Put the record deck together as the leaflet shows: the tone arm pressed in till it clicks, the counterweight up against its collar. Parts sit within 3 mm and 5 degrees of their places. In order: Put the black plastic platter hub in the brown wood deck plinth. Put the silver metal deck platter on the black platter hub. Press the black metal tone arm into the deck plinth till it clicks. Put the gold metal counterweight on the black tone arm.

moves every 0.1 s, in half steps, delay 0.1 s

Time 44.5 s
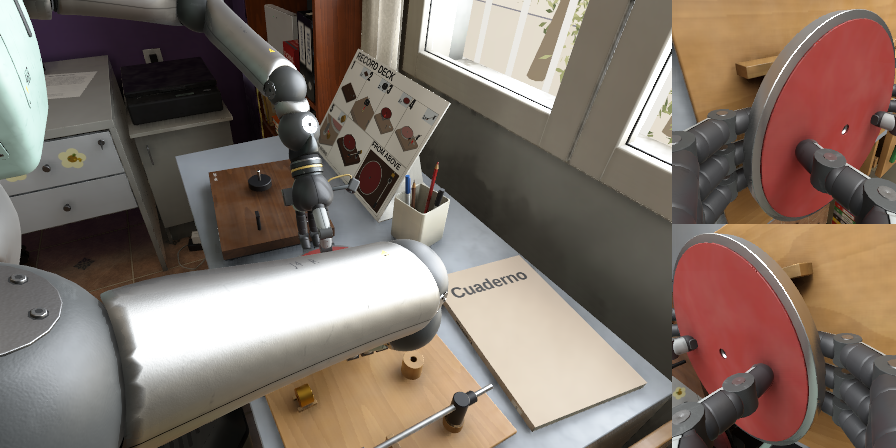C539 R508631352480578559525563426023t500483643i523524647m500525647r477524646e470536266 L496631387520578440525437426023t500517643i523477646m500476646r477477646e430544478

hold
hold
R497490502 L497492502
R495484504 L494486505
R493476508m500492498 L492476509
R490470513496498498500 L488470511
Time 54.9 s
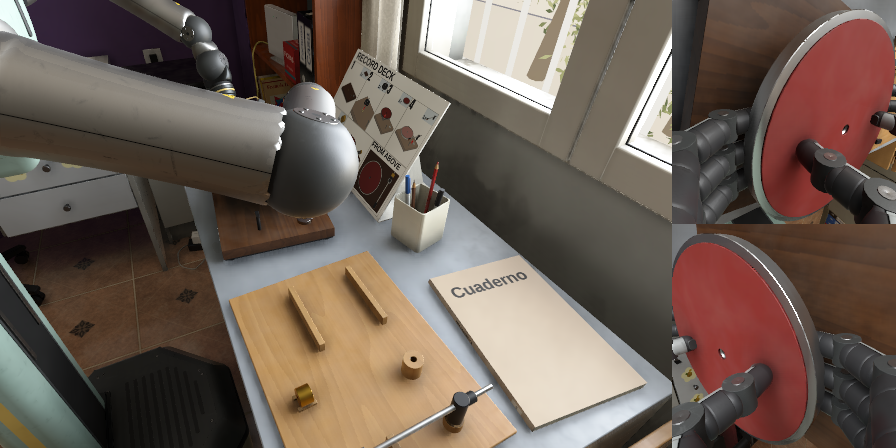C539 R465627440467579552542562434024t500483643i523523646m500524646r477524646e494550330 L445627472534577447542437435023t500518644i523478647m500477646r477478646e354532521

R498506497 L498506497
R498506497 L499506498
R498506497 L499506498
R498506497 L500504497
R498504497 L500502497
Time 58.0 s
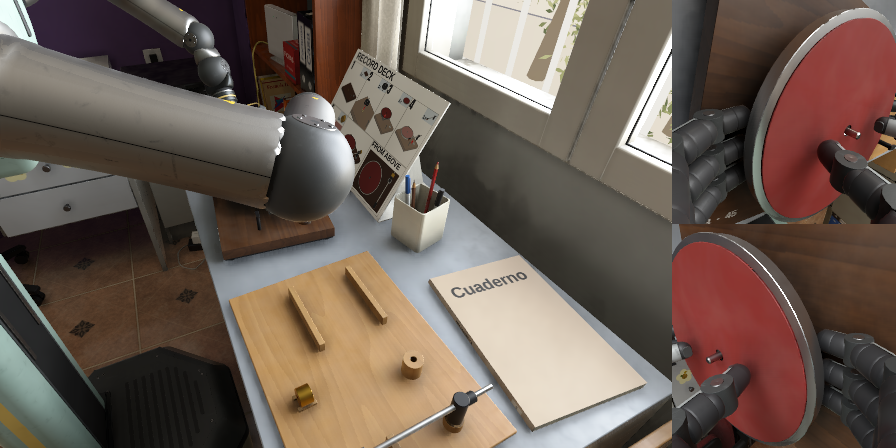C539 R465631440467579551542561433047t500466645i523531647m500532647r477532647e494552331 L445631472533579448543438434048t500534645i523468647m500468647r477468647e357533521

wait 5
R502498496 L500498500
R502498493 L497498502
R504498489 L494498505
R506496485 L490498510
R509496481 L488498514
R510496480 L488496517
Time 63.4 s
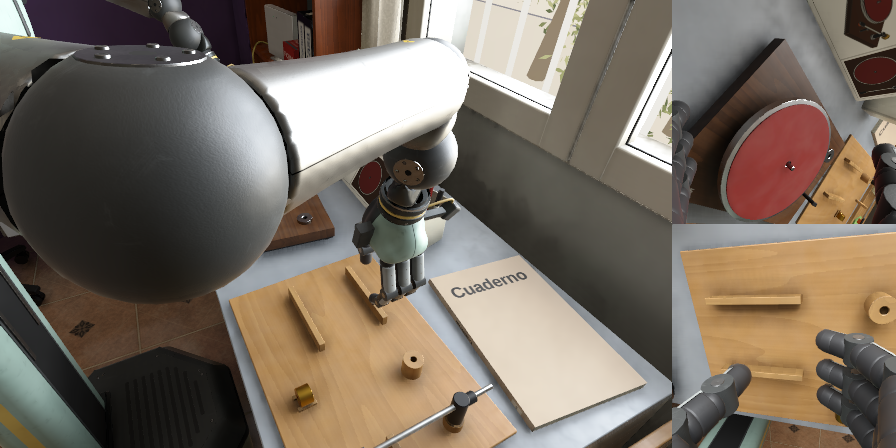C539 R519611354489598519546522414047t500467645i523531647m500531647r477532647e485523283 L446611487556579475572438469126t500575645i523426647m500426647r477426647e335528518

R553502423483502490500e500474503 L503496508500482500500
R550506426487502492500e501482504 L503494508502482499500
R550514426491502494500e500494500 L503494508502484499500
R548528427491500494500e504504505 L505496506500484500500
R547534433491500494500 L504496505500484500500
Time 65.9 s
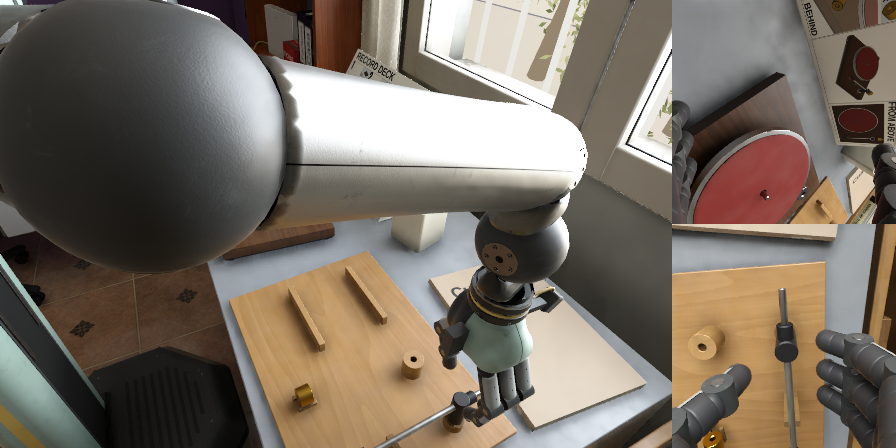C539 R544621319500600500546500411047t500467645i523531647m500531647r477532647e485520284 L448609491561579492578439490126t500575645i523426647m500426647r477426647e335529518

R498514497
R499516498
R499520498
R499522498
R499520498
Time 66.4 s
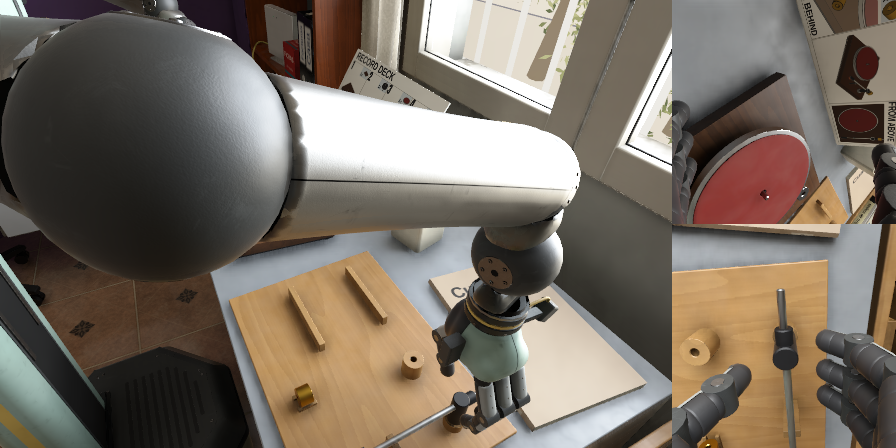C539 R544625318500600500546500411047t500467645i523531647m500531647r477532647e485522284 L448609491561579492578439490126t500575645i523426647m500426647r477426647e335529518

R497520500
R497516500
R497512500
R497508500
R497506500
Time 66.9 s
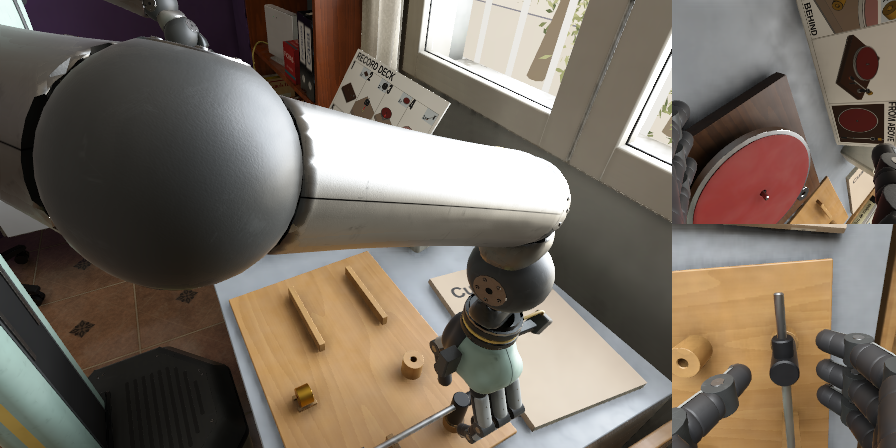C539 R544630318500600500546500411047t500467645i523531647m500531647r477532647e486524285 L448609491561579492578439490126t500575645i523426647m500426647r477426647e335529518

hold
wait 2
R499498498t500503500i500496500m500497500r500496500
Rt500505500i500495500m500495500r500495500
Ri500495500r500495500
Rt500505500i500495500m500495500r500494500
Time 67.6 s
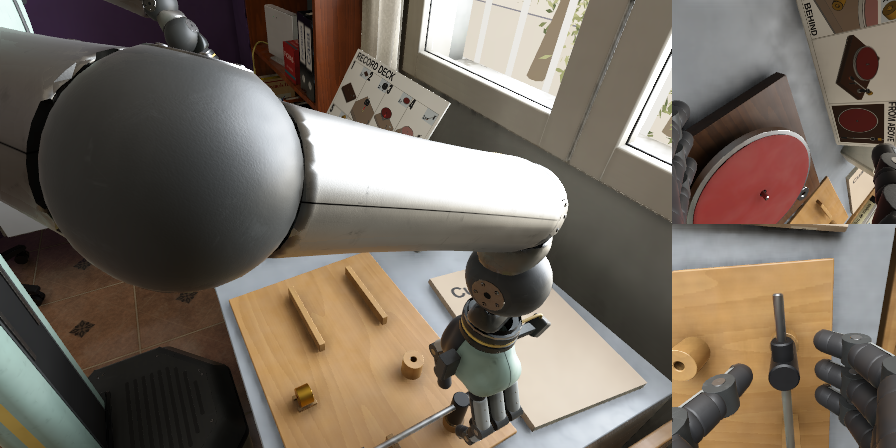C539 R544631318500600500546500411045t500468645i523530647m500530647r477530647e486524286 L448609491561579492578439490126t500575645i523426647m500426647r477426647e335529518

Rt500505500i500495500m500495500r500494500
Rt500505500i500495500m500495500r500494500
Rt500505500i500495500m500495500r500494500
Rt500505500i500495500m500495500r500494500
Rt500505500i500495500m500495500r500494500
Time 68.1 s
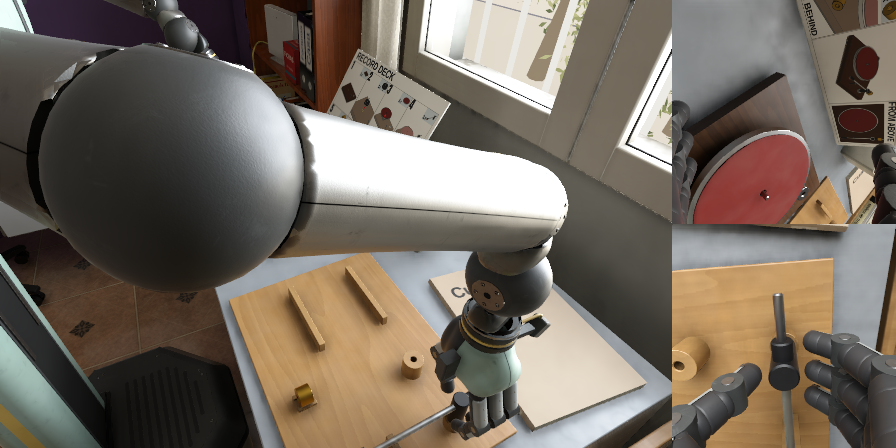C539 R544631318500600500546500411029t500475645i523522647m500522647r477521647e486524286 L448609491561579492578439490126t500575645i523426647m500426647r477426647e335529518

Rt500505500i500495500m500495500r500494500
Rt500505500i500495500m500495500r500494500
Rt500505500i500495500m500495500r500494500
Rt500499500i500495500m500500499r500494500
Rt500499500i500494500r500494500
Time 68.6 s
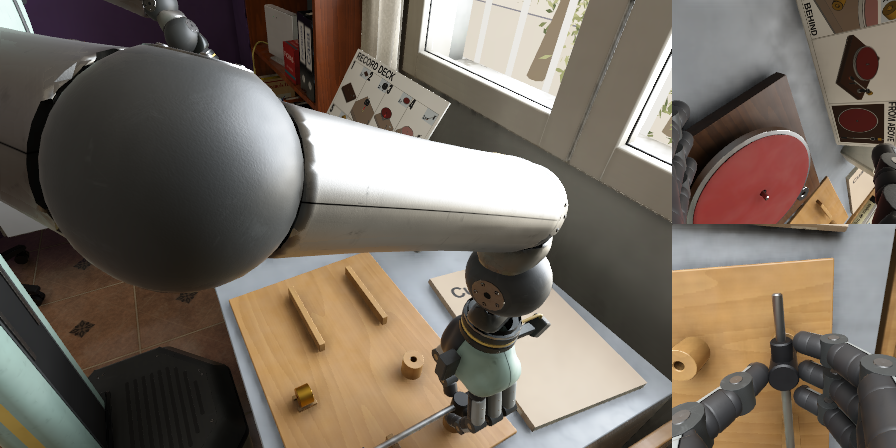C539 R544631318500600500546500411019t500480645i523516647m500517647r477513647e486524286 L448609491561579492578439490126t500575645i523426647m500426647r477426647e335529518

Ri500499500r500494500
Rt500508498i500498499m500496500r500497499
Rt500519493i500493497m500491498r500493496
Rt500528487i500487494m500486496r500489494
Rt500529485i500484493m500485494r500486493
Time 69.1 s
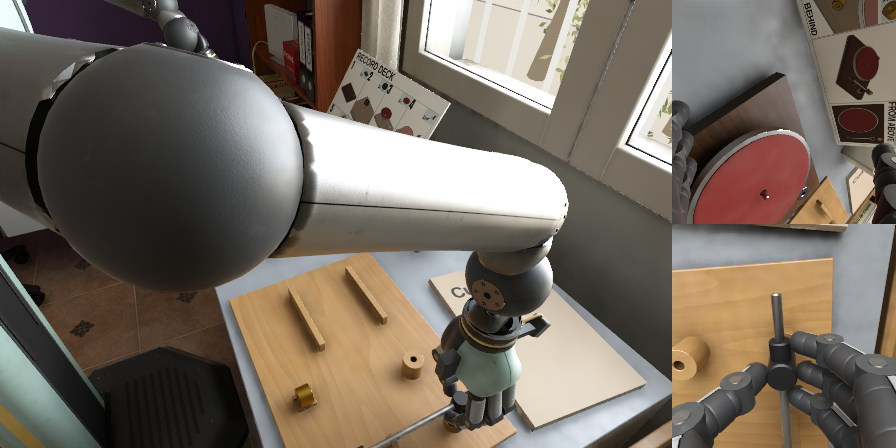C539 R544631318500600500546500411019t500480645i523513647m500517646r477509647e486524285 L448609491561579492578439490126t500575645i523426647m500426647r477426647e335529518

Rt500525488i500485494r500487494
Rt500519491i500488495m500488496r500490495
hold
Rr500490496
R497496500
R497494500
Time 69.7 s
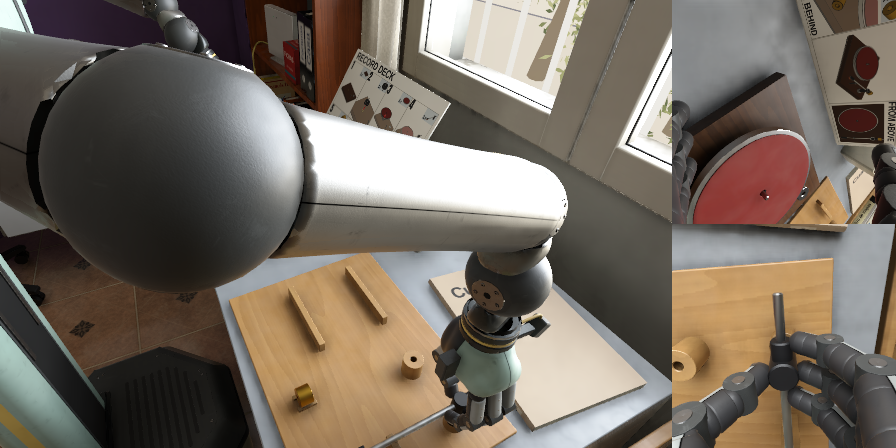C539 R544631318500600500546500411016t500482645i523513647m500516646r477509647e486524286 L448609491561579492578439490126t500575645i523426647m500426647r477426647e335529518

R498492501
R498488501
R497484500
R497480500
R497480500
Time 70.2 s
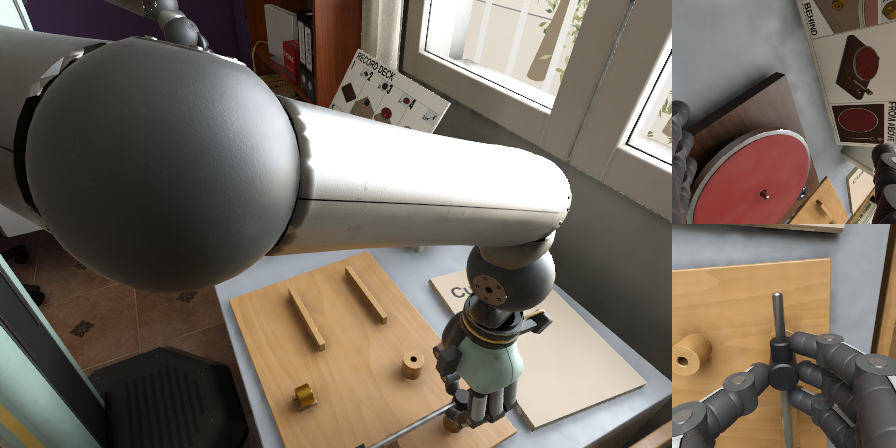C539 R544629318500600500546500411016t500482645i523513647m500516646r477509647e486524285 L449609491561579492578439490126t500575645i523426647m500426647r477426647e335529518

R497480500
R497480500
R497480500
R497480500
R498482501
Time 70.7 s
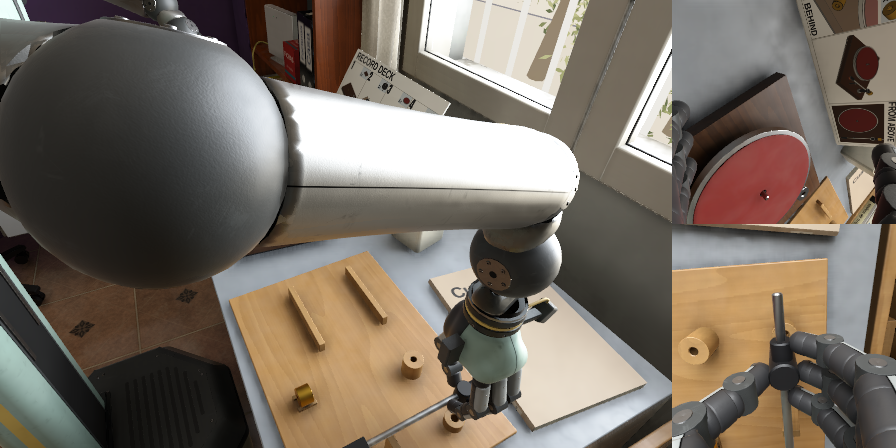C539 R543624318500600500546500411016t500483644i523513647m500516647r477509647e485522284 L448609491561579492578439490126t500575645i523426647m500426647r477426647e335529518

R500486500t500520491i500487495m500486495r500489495
R499492498t500523490i500486494m500485494r500488494
R499494498t500525488i500485493m500483493r500486493
Rt500526487i500484493
hold
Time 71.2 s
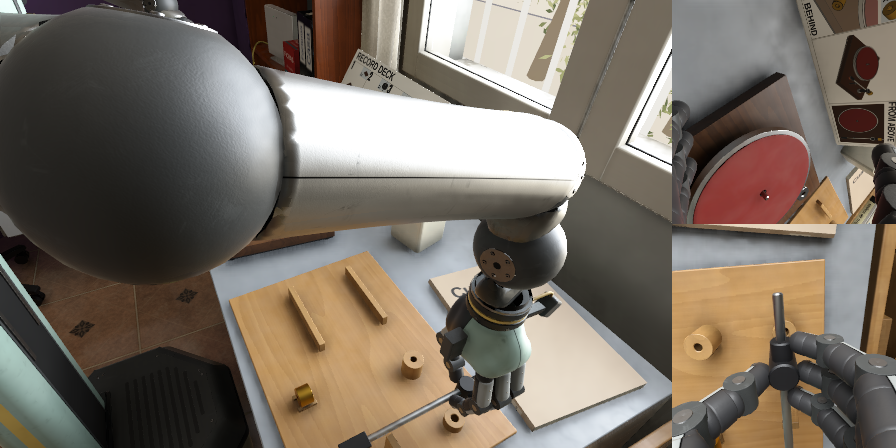C539 R543622318500600500546500411016t500483644i523513647m500516647r477508647e485521283 L448609491561579492578439490126t500575645i523426647m500426647r477426647e335529518

hold
R495494506
R491488512
R485476521
R481468531
R473464547
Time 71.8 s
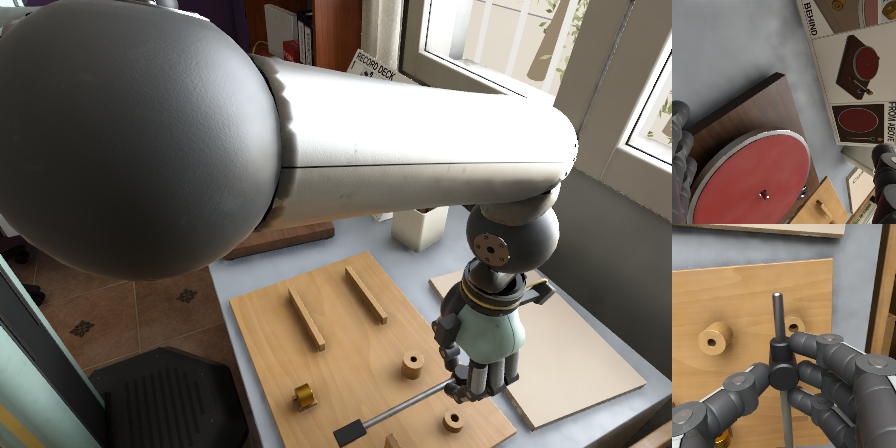C539 R542618321500600500546500411016t500483644i523513647m500516646r477508646e484520283 L449609491561579492578439490126t500575645i523426647m500426647r477426647e335529518

R464468559e508480517
R460478564500502500500e510484520
R460490564500504500500
R459496565
R460498567501504502500
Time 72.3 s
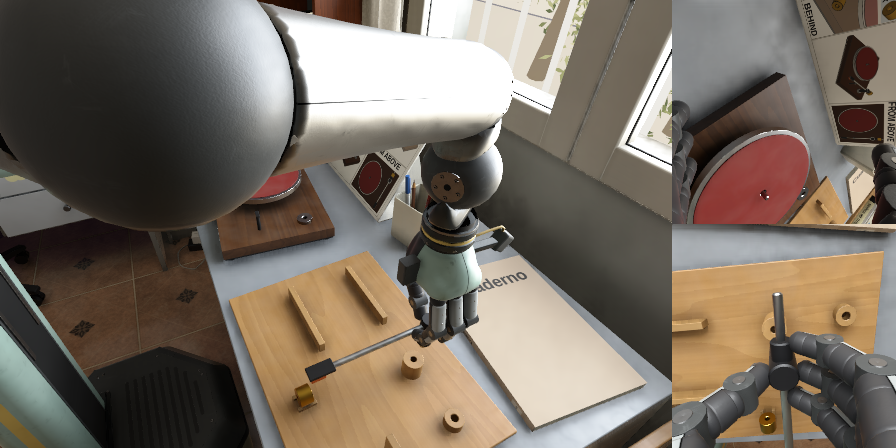C539 R532613338501600500545500411016t500483644i523513647m500516646r477508646e486516286 L448609491561579492578439490126t500575645i523426647m500426647r477426647e335528518

R458500568m500482492
R458500568500502500500
R458500568500502500500
R458502571501504502500
R457504569
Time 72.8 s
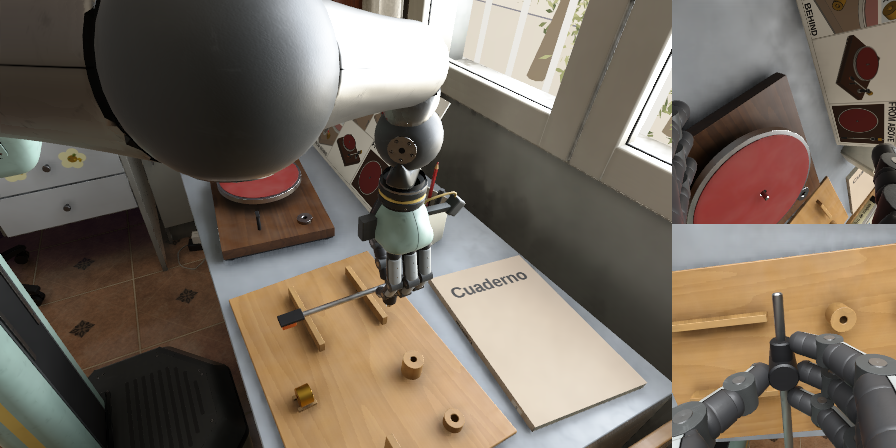C539 R522613357500600500542500409015t500483644i523513647m500516646r477508646e490516294 L448609491561579492578439490126t500575645i523426647m500426647r477426647e335528518

R460502570500502500500e518496551
R458502568500504500500e517496557
R460502567e515496561
R460502567500502500500t500524489i500485494m500483493r500488495e513488565
R460500567502504499500t500518492i500488495m500486494r500491496e510484567
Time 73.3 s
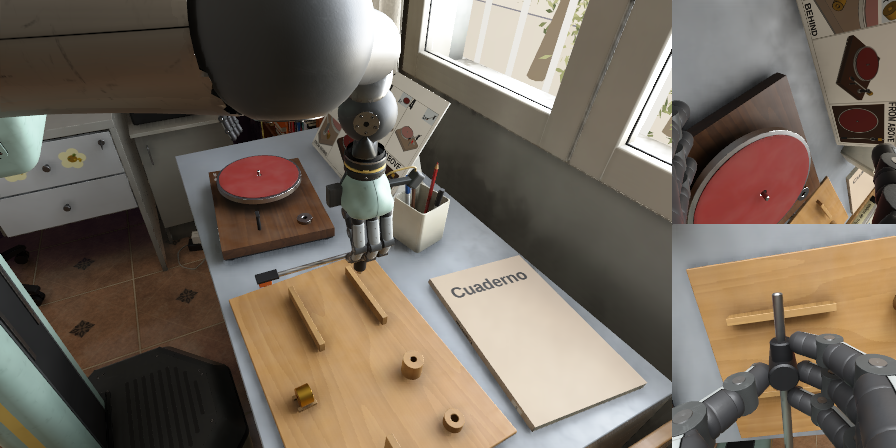C539 R511615376500600500540500408015t500483644i523513647m500516646r477508646e495516308 L448609491561579492578439490126t500575645i523426647m500426647r477426647e335528518

R460498567
R457500567501502502500
R460500567501504502500
R461500569500504500500
R462500566
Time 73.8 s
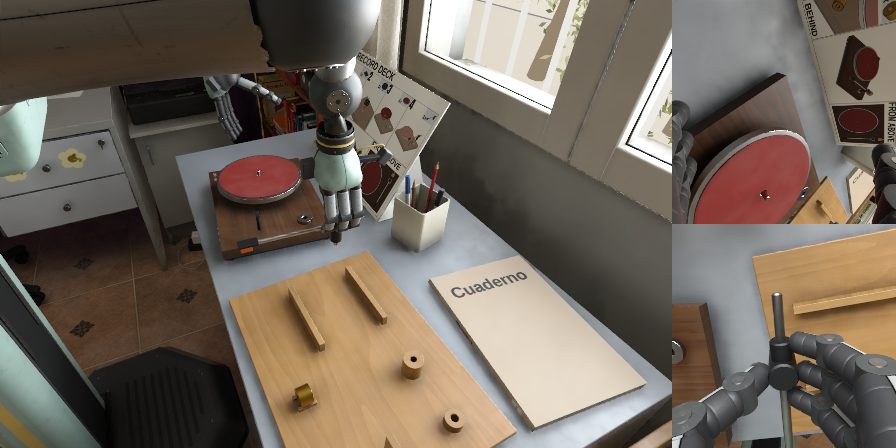C539 R500615395500600500536500407016t500482645i523513647m500516646r477508647e497514325 L448609491561579492578439490126t500575645i523426647m500426647r477426647e335528518

R462502563500502500500
R460502564500504500500 L500498497
R459500563502504499500e488492571 L500498497
R465498553e485478564
R473498540501502502500e487488550
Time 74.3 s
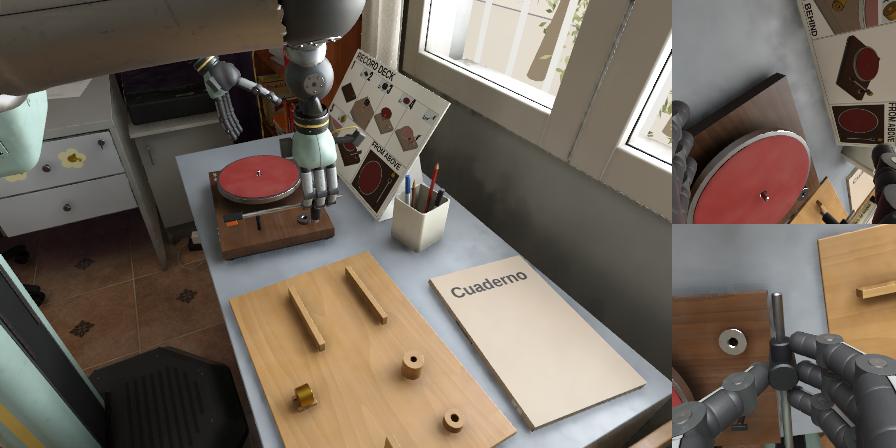C539 R490616413500600500534500406016t500482645i523513647m500516646r477508647e496515344 L449609492561579492578439490126t500575645i523426647m500426647r477426647e336528518

R482500523501502502500e491496532
R491500512e494500519
Re499504506
R497498500
hold
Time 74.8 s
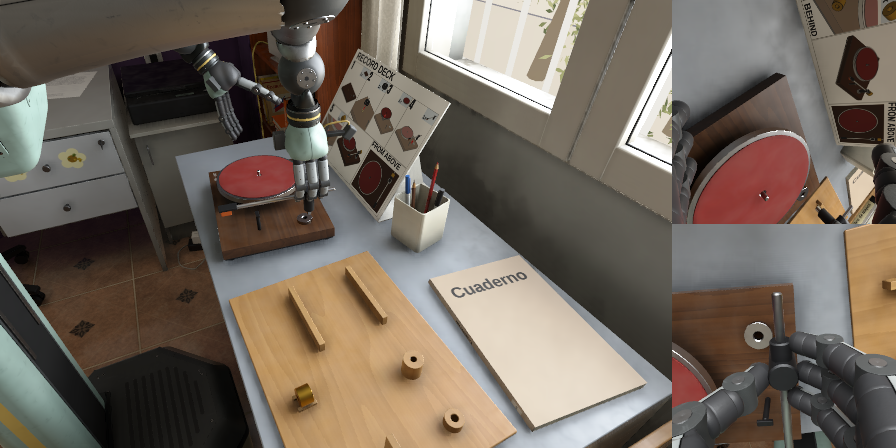C539 R487616418500600500533500406016t500482645i523513647m500516646r477508647e494513351 L449609491561579492578439490126t500575645i523426647m500426647r477426647e336529518

hold
R497500500
R497500502499500498500
R496502505
R494504509497500500500
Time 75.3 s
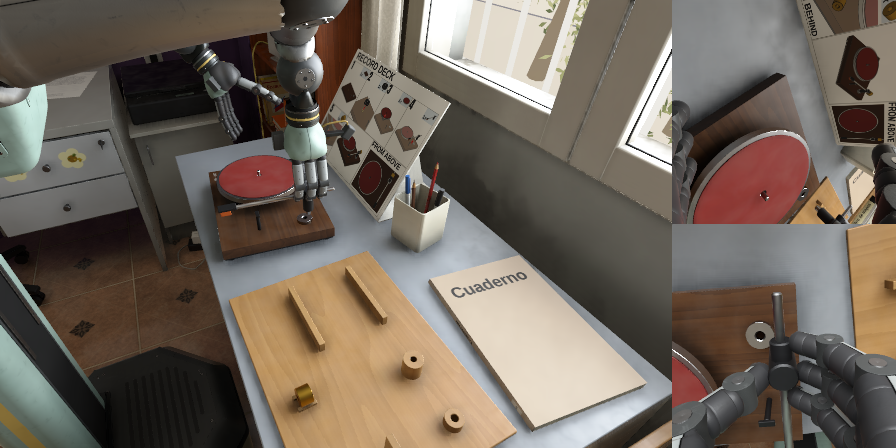C539 R487616419500600499533499406016t500482645i523513647m500516646r477508647e493514352 L449609491561579492578439490126t500575645i523426647m500426647r477426647e336529518

R490506513497500500500
R489506516496498498500
R490506517
R490506517496500498500
R493510510
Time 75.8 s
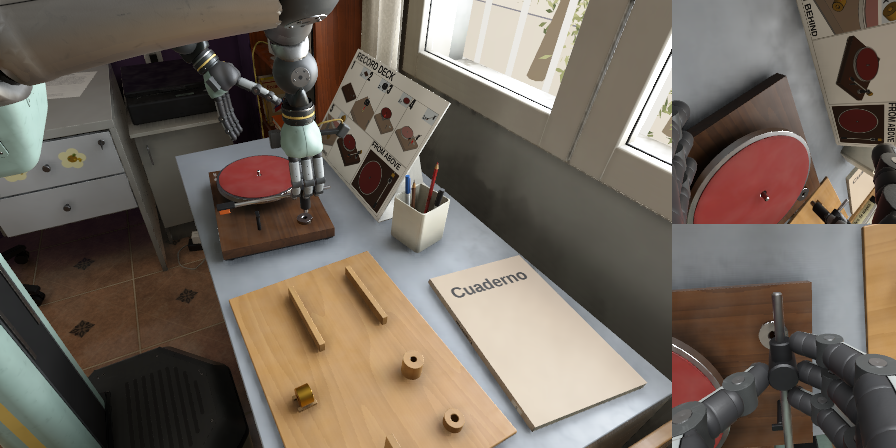C539 R485618424501600496534496406016t500482645i523513647m500516646r477508647e491515359 L448609492561579492578439490126t500575645i523426647m500426647r477426647e336529518

R495514506
R497514502
R499510498
R499506498
R498504497t500518493m500485493
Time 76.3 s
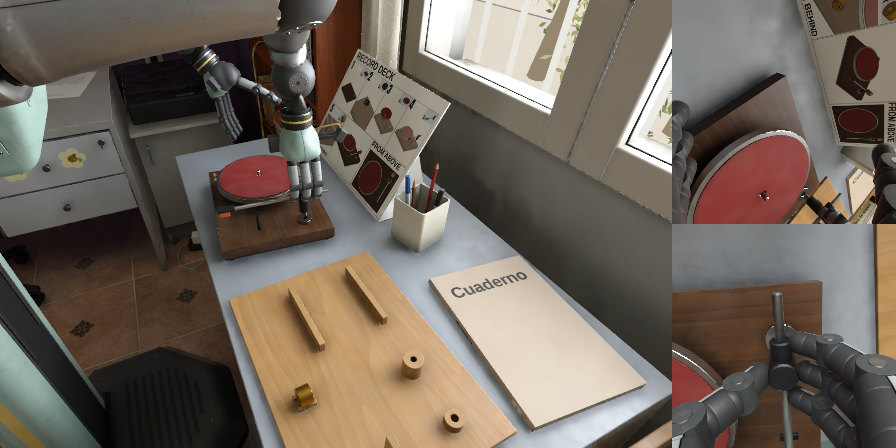C539 R484622425502600495534495406016t500482645i523513647m500516646r477508647e490517363 L449609491561579492578439490126t500575645i523426647m500426647r477426647e336529518

hold
hold
hold
Ri500489496r500492497
R500498497
R502498496
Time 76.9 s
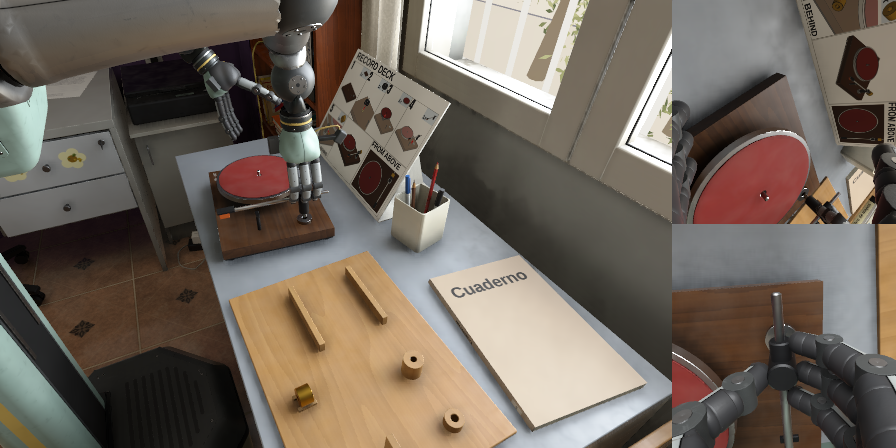C539 R483623425502600495534495406016t500482645i523512647m500515646r477508646e490518363 L449609492561579492578439490126t500575645i523426647m500426647r477426647e336529518

hold
R499498496
hold
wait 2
R499500498
R496502498
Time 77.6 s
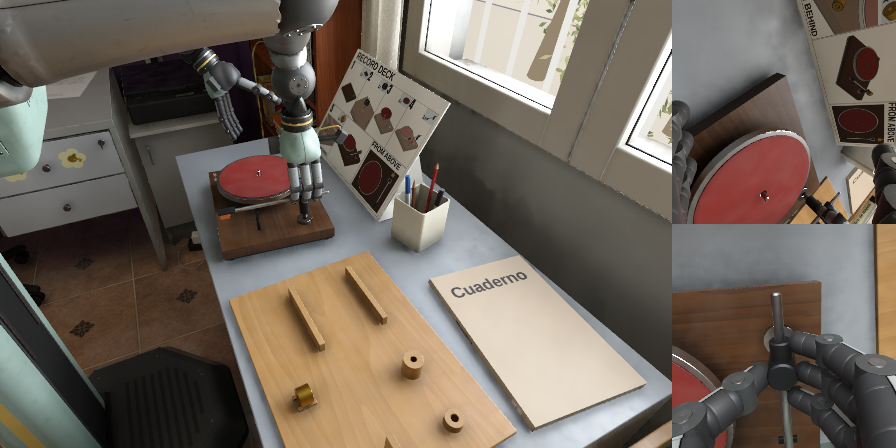C539 R484623425502600495533495406016t500482645i523512647m500515646r477508647e490518363 L448609492561579492578439490126t500575645i523426647m500426647r477426647e336529518

R496504498
R499504498
R499506498
R499506498
R499506498
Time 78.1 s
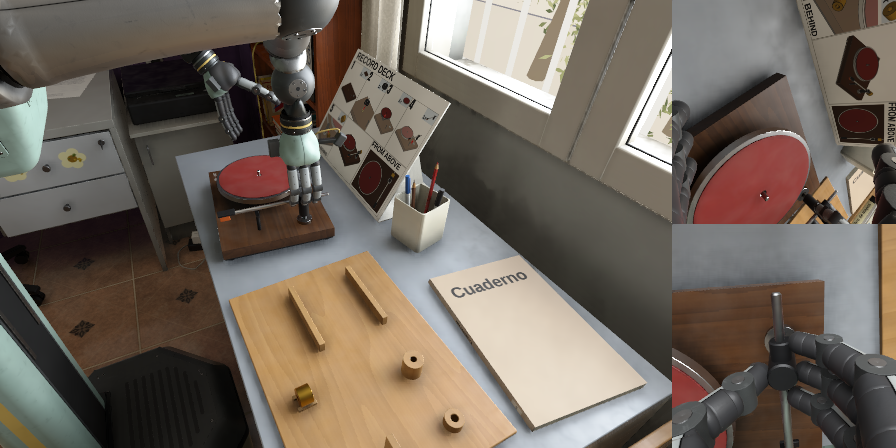C539 R483624425502600495533495406016t500482645i523512647m500515646r477508647e490519363 L448609492561579492578439490126t500575645i523426647m500426647r477426647e336529518

R500506497
R500506497
R499506498
R498506497
R499504496
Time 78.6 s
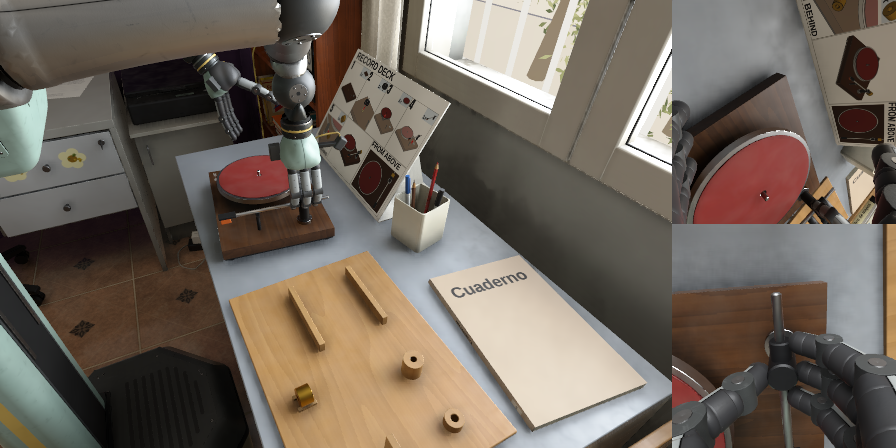C539 R484626425502600495533495406016t500482645i523512647m500515646r477508647e490520364 L448609491561579492578439490126t500575645i523426647m500426647r477426647e336529518

R499506496t500521491i500488495m500484493r500491496
R498506497t500524489i500486494m500483492r500489495
R498506497t500526487i500485493m500481491r500488494
Rt500526488i500485494r500488495
hold
hold
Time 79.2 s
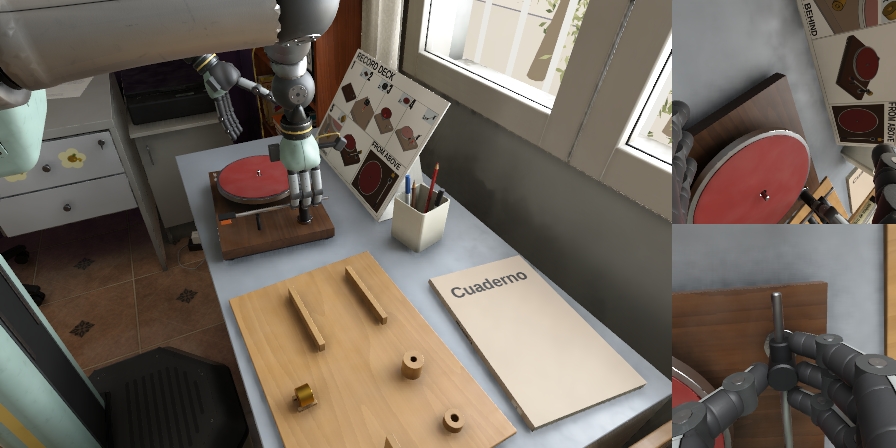C539 R483627425502600496533495406015t500482645i523512646m500515646r477508646e490520364 L448609491561579492578439490126t500575645i523426647m500426647r477426647e336529518

R498508497
hold
R498510497
hold
hold
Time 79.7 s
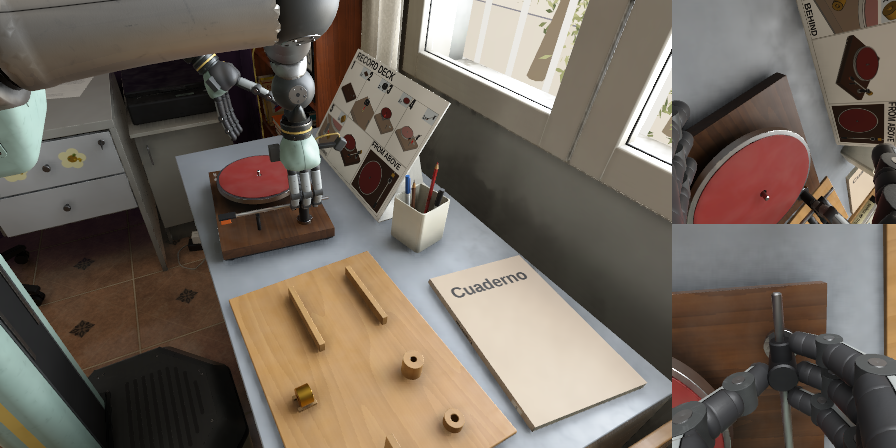C539 R484627425502600496533495406015t500482645i523512646m500515646r477508646e490520364 L448609491561579492578439490126t500575645i523426647m500426647r477426647e336529518

hold
hold
R498512497
hold
R496514498
R496516498
Rt500527486m500485495r500486493
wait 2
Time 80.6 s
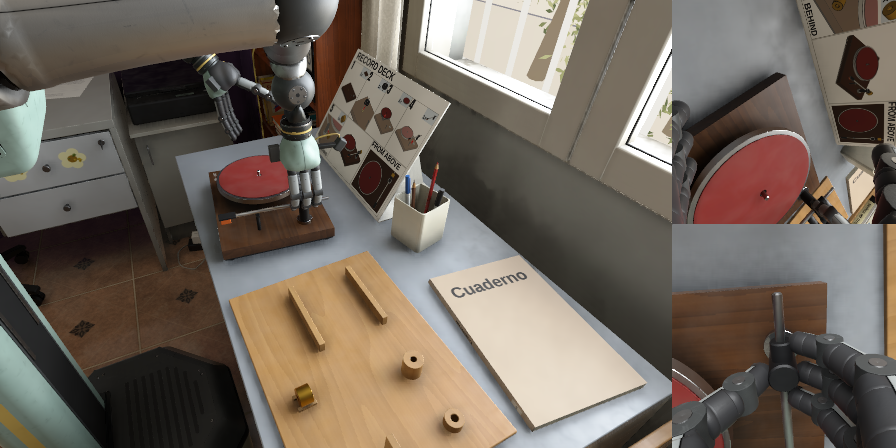C539 R484627425502600496533495406015t500483644i523513647m500516646r477508646e490520364 L448609491561579492578438490126t500575645i523426647m500426647r477426647e336529518

R498516497
R498518497
hold
R498520497
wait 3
R498522497
R498524497
hold
R499526496
hold
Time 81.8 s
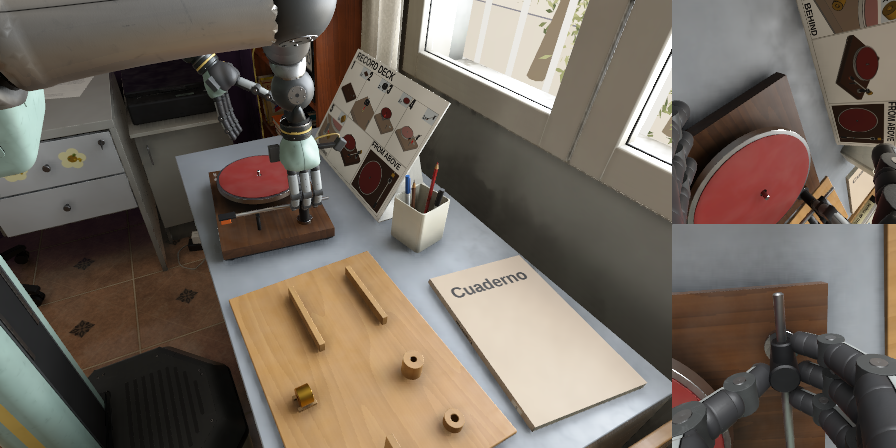C539 R483627425503600496533495406015t500484644i523513647m500516646r477509646e490521364 L448609491561579492578438490126t500575645i523426647m500426647r477426647e336529518

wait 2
R499524496
R499520496498500501500
R499518496
R499514496
R499510496
R498508497
